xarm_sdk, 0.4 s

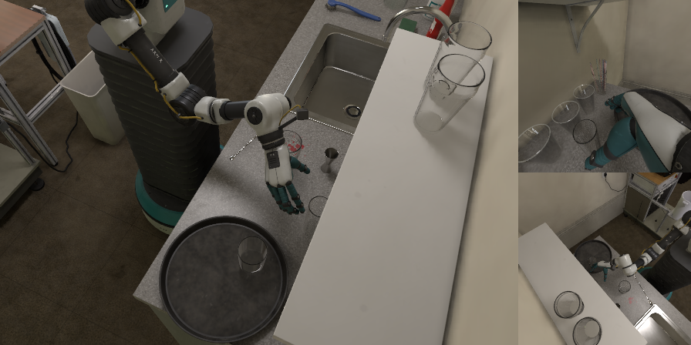R 642 -353 211, 62 13 -77, 20 -98 0, 96, tips 15 -13 123, 21 105 124, 4 107 125, -13 106 122, -27 102 104. Camera 706 -867 1079, -18 50 -85, 91 41 5
arm.set_servo_cartesian([641.5, -352.7, 210.5, 179.8, -39.4, 11.7])
arm.set_gripper_position(850)
arm.move_thumb(15.4, -12.6, 122.8)
arm.move_index(21.2, 105.5, 124.3)
arm.move_middle(3.7, 106.7, 125.4)
arm.move_ring(-12.9, 106.4, 121.9)
arm.move_little(-27.3, 101.5, 103.7)

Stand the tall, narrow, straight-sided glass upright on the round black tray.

arm.set_servo_cartesian([646.9, -351.9, 201.5, 180.0, -39.2, 11.6])
arm.set_gripper_position(845)
arm.move_thumb(15.4, -9.6, 123.8)
arm.move_index(21.2, 103.5, 125.3)
arm.move_middle(3.7, 103.7, 125.4)
arm.move_ring(-12.9, 104.4, 121.9)
arm.move_little(-28.3, 102.6, 103.7)
